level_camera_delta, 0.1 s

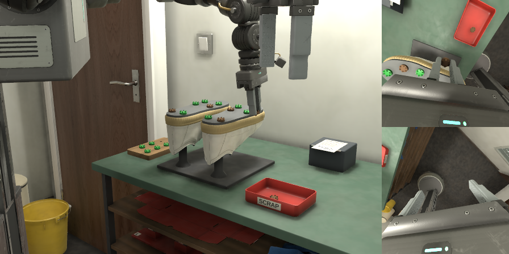R 118 68 561, 0 100 0, 13 0 -99, 110. L 183 279 1202, 11 99 -2, -54 4 -84, 21. Camera 508, 0 26 96, 100 2 0

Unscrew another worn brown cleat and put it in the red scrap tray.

R500500501 L515531453499499498479
